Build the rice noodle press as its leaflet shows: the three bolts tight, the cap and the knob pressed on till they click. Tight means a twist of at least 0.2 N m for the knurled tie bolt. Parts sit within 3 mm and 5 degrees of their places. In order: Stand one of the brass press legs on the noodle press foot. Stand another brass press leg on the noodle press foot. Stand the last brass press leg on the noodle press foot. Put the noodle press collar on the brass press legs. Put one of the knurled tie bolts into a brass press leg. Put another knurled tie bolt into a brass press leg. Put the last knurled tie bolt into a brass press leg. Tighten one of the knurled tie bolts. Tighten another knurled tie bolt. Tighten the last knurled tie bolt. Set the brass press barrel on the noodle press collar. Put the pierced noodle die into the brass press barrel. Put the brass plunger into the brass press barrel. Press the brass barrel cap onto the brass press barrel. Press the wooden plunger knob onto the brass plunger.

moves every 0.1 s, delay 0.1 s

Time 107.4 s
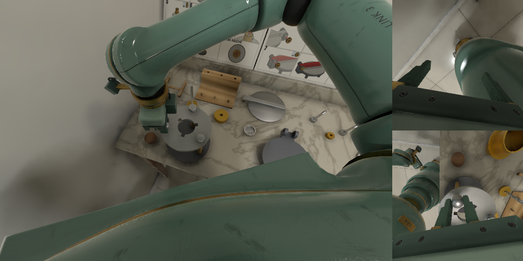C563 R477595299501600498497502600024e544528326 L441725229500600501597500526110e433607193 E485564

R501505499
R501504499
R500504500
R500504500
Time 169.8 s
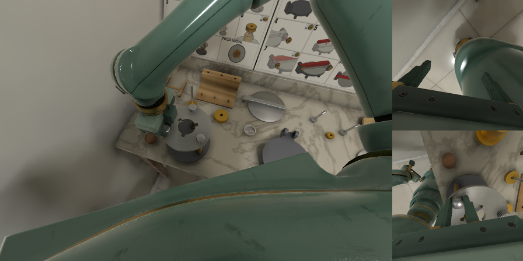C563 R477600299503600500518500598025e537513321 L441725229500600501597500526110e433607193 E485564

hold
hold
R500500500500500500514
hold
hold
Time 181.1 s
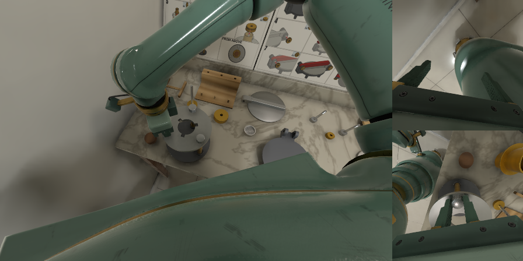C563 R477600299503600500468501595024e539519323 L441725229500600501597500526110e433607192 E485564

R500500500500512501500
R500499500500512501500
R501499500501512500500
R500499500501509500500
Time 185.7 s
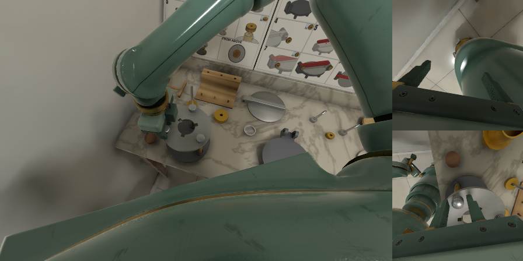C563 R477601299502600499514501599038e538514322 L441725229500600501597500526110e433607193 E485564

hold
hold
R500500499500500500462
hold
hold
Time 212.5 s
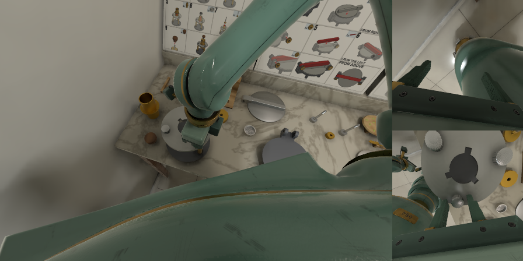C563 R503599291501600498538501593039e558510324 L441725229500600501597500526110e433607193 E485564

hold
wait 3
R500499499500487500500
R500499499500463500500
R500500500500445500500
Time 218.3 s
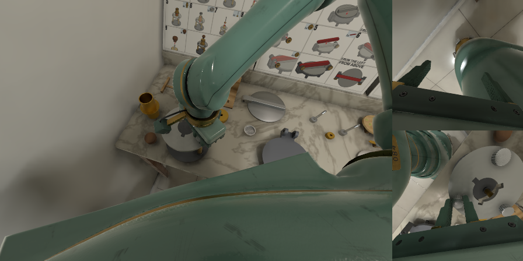C563 R502599291503600499451502587024e559513325 L441725229500600501597500526110e433607193 E485564

R500499499500541500500
R500499499500541500500
R500499500500542500500
R500499500500542500500
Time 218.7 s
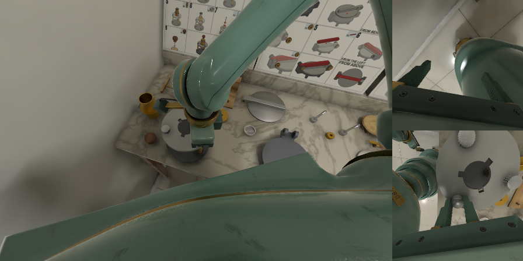C563 R503599291502600498501502600024e557509323 L441725229500600501597500526110e433607193 E485564

R500499500501532500500
R500499500501516500500
hold
hold
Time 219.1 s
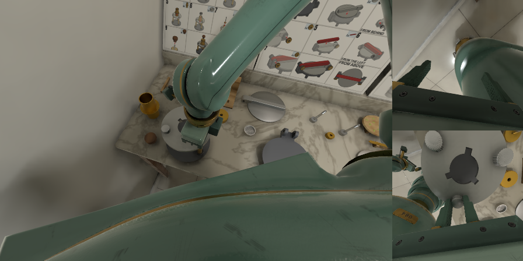C563 R503599291501600498538501593024e555505322 L441725229500600501597500526110e433607193 E485564

R500500500500500500514
hold
hold
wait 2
R500499499500486500500
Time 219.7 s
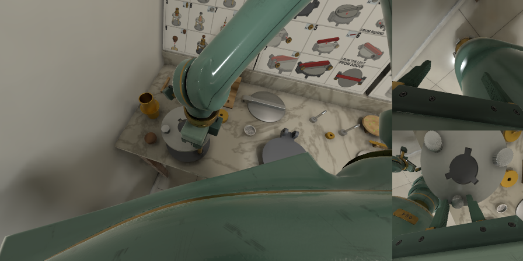C563 R503599291501600498538501593038e556505322 L441725229500600501597500526110e433607193 E485564

R500499499500463500500
R501500500500445500500
R501500501500438500500
R500500500500438500500
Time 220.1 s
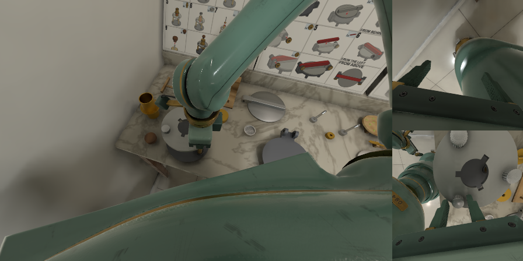C563 R503599291502600499482502598038e558510324 L441725229500600501597500526110e433607193 E485564

R500500499500438500500
R500500499500438500500
R500500500500438500500
R500500500500438500500
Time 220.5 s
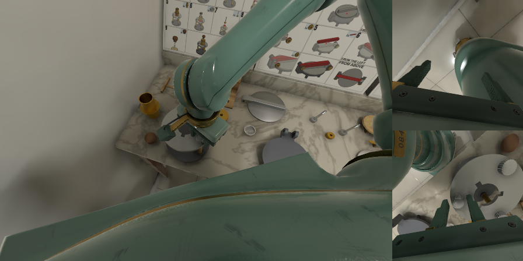C563 R503599290502600501412502548038e560517326 L441725229500600501597500526110e433607193 E485564

R500500500500438500500
R500500500500438500500
R500500500500438500500
R500500499500438500500
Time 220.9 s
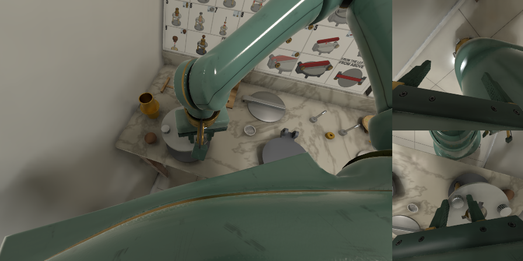C563 R503599290501600502404502472038e562522326 L441725229500600501597500526110e433607193 E485564

R500499499500437500500
R500499500500451500500
R500500500500475500500
hold
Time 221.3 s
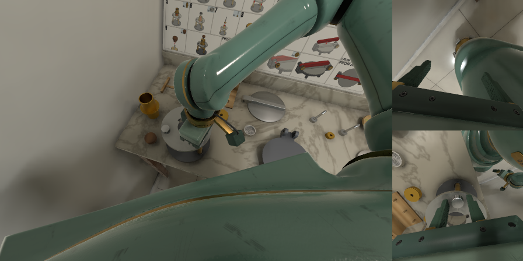C563 R503599290500600502457502410038e564528327 L441725229500600501597500526110e433607193 E485564

hold
hold
hold
R500500500500500500495
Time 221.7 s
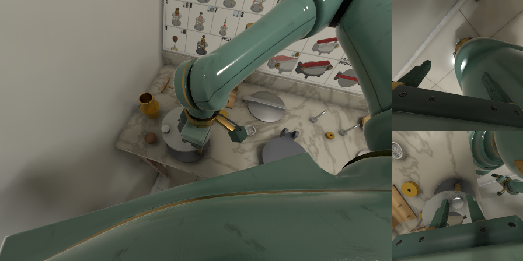C563 R503599290500600502462502407038e564529327 L441725229500600501597500526110e433607193 E485564

hold
R500499500500500500495
hold
R500500500501500500495
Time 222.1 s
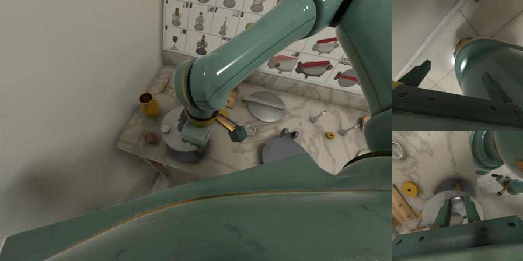C563 R503599290500600502462502407028e564529327 L441725229500600501597500526110e433607193 E485564

hold
R500500500500500500495
hold
R500500500500500500495
R500500500500500500504
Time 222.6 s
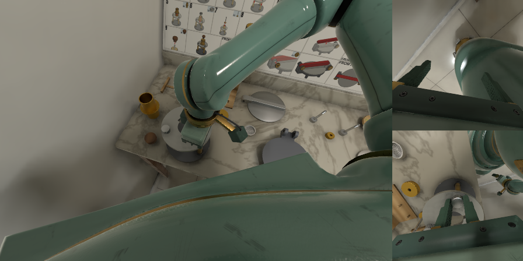C563 R503599290500600503462502407024e563529327 L441725229500600501597500526110e433607193 E485564

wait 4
R500500500500509500500
R500500500500525500500
R500500500500537500500
R500500500500541500500
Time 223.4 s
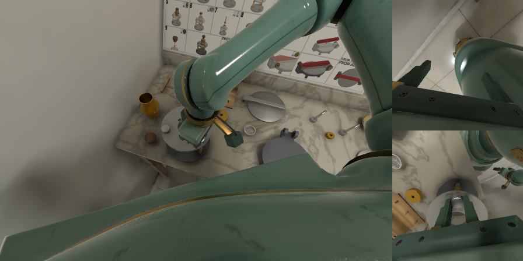C563 R503599290500600503442502419024e563527327 L441725229500600501597500526110e432607193 E485564

R500500500500541500500
R500500500500541500500
R500500499501541500500
R500500499501541500500
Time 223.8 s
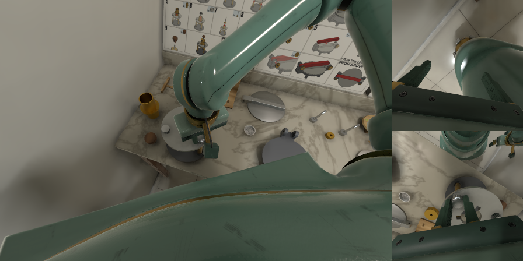C563 R503599290502600502404502472024e561521326 L441725229500600501597500526110e432607193 E485564

R501500499500541500500
R501500499500541500500
R501500499500541500500
R500500500500542500500
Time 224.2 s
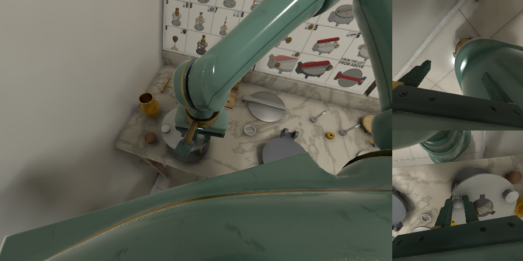C563 R503599290503600501405502531024e560516325 L441725229500600501597500526110e433607193 E485564

R500500500500541500500
R500500500500541500500
R500500500500541500500
R500500500501542500500
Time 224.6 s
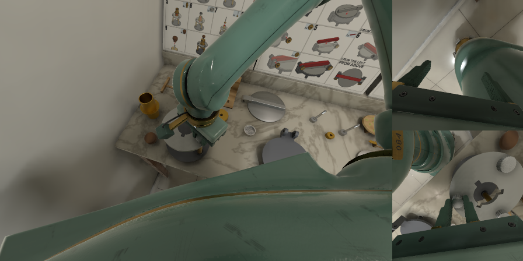C563 R503599291503600500433502574024e558512324 L441725229500600501597500526110e433607193 E485564

R500500500501541500500
R500500499500541500500
R500500499500541500500
R500500499501541500500
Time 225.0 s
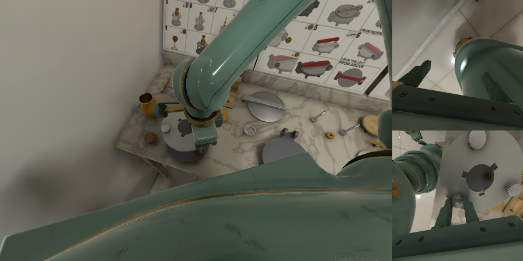C563 R503599291503600498487502599024e556507323 L441725229500600501597500526110e432607193 E485564

R500499500501541500500
R500499500500533500500
R500499500500516500500
hold
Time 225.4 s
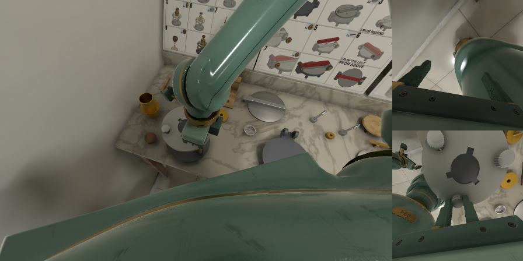C563 R503599291502600498538501593024e554502321 L441725229500600501597500526110e433607193 E485564

hold
R500500500500500500514
hold
hold
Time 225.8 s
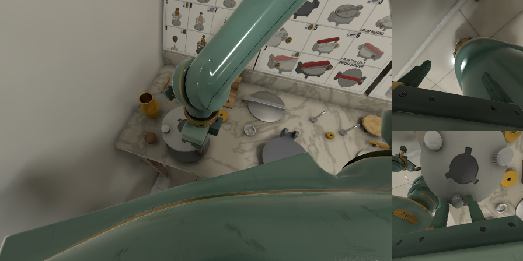C563 R503599291502600498538501593038e554502321 L441725229500600501597500526110e433607193 E485564

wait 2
R500499499500487500500
R500499500500463500500
R500500500500445500500
R501500500500439500500
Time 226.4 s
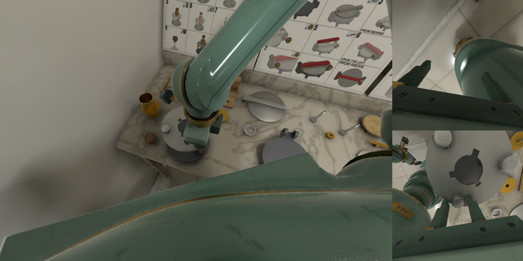C563 R503599291502600498515501599038e555504321 L441725229500600501597500526110e433607193 E485564

R500500499500438500500
R500500500500438500500
R500500500500438500500
R500500500500437500500
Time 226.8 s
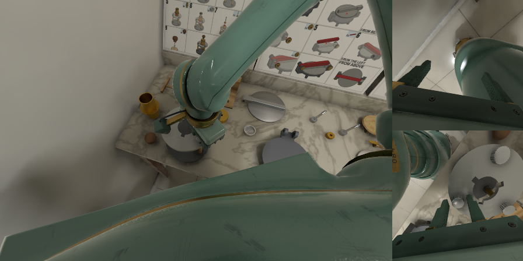C563 R503599291503600500433502574038e558511324 L441725229500600501597500526110e433607193 E485564

R499500500500438499500
R499500500500439500500
R500500499500438500500
R501500499500438500500
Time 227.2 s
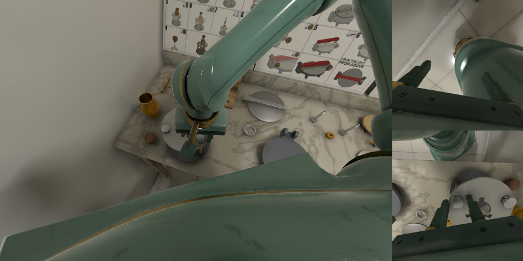C563 R503599290502600502400502493038e560517326 L441725229500600501597500526110e433607193 E485564

R500500500500438500500
R500500500500438500500
R500500500500452500500
R500499500500475500500
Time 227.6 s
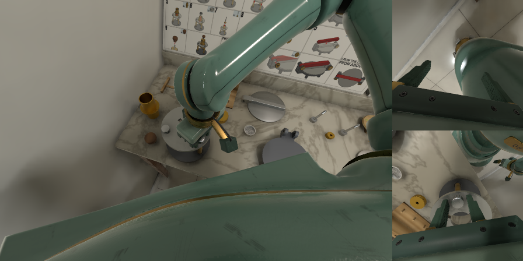C563 R503599290500600503443502418038e563525327 L441725229500600501597500526110e433607193 E485564

hold
hold
R500500500
hold
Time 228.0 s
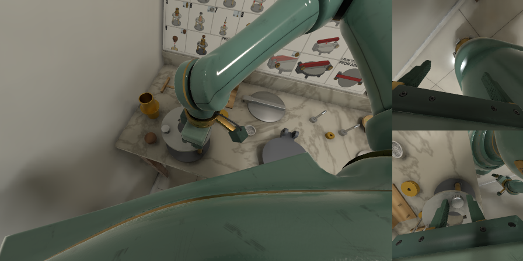C563 R503599290499600503463502407038e563526327 L441725229500600501597500526110e433607193 E485564

hold
R500500500500500500495
hold
R500500500500500500495
hold
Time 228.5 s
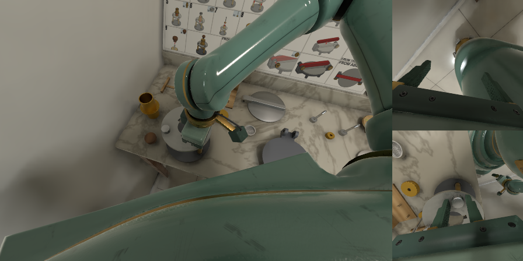C563 R503599290499600503463502407028e563526327 L441725229500600501597500526110e433607193 E485564

R500499499500500500495
hold
R501499500500500500495
hold
R501499500500500500495
R500499500500500500504
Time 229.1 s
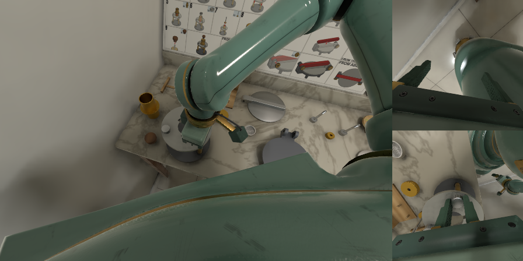C563 R503599290499600503463502407024e563526327 L441725229500600501597500526110e433607193 E485564

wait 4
R500499500500509500500
R500499500500525500500
R501499500500537500500
R501499500501541500500
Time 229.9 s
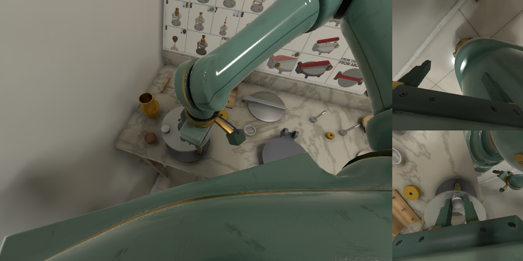C563 R503599290500600503442502418024e562524327 L441725229500600501597500526110e432607193 E485564

R501499499501541500500
R500499499500541500500
R500499499500541500500
R500499499500542500500
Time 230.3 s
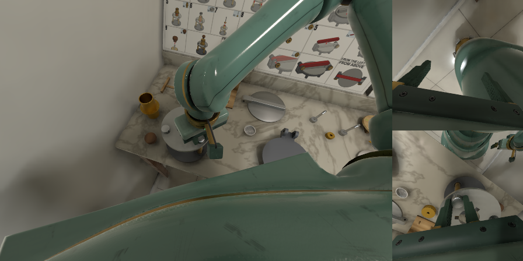C563 R503599290501600503409502458024e561520326 L441725229500600501597500526110e433607193 E485564

R500499499500541500500
R500499499500541500500
R500499499500541500500
R500499499500542500500
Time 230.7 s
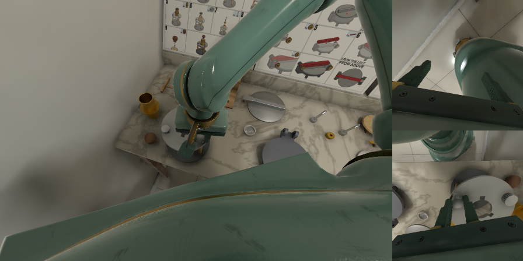C563 R503599290503600502401502516024e559515325 L441725229500600501597500526110e432607193 E485564

R500499499500542500500
R500499499500541500500
R500499499501540500500
R500499499501541500500
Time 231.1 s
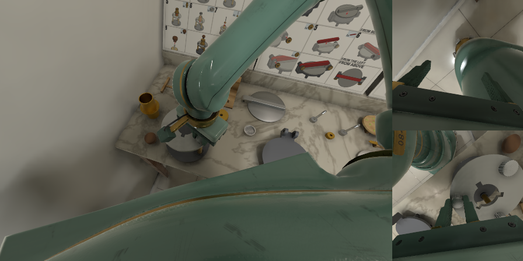C563 R503599291503600500428502569024e557510323 L441725229500600501597500526110e433607193 E485564

R501499499500542500500
R501499499500541501500
R501499499500541500500
R500499499500541500500
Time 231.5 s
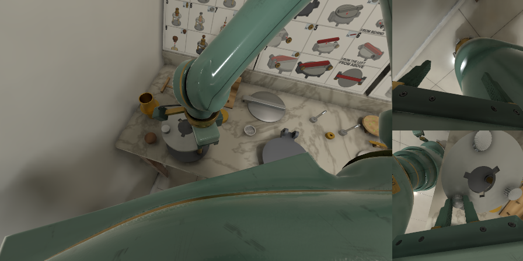C563 R503599291503600499479502598024e555505322 L441725229500600501597500526110e433607193 E485564

R500499499500541500500
R500499500500533500500
R500499500500517500500
hold
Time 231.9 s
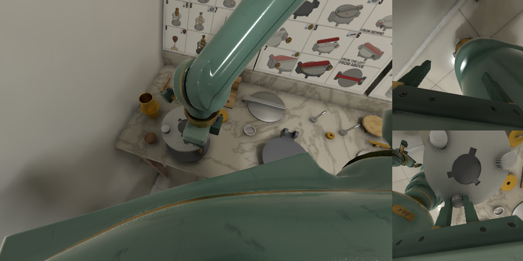C563 R503599291502600498537502593024e553500320 L441725229500600501597500526110e433607193 E485564

hold
R500500500500500500514
hold
hold
